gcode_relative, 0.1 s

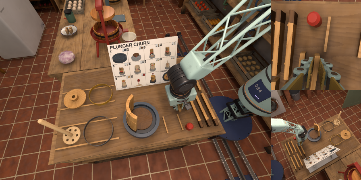R 716 31 876, -26 -3 -96, 96 0 -26, 15. Camera 1009 291 1593, -6 -50 -86, -99 16 -2

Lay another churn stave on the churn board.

G91 G1 X-0.1 Y-0.2 Z-1.6 A0.2 B0.0 C-0.1 S0.2
